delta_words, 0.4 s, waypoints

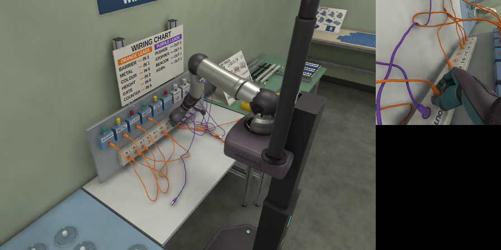R -81 972 1392, -31 82 49, -58 24 -77, 10, tips 16 29 125, 15 65 126, 7 42 72, -10 39 66, -22 40 57. Base. Camera 1055, 0 58 82, 100 0 0

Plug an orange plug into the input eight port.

R right 36 up 23 near 29 tipaway 0 open 1t499500500i500499500m500501501r500501503l500500502 B500500500
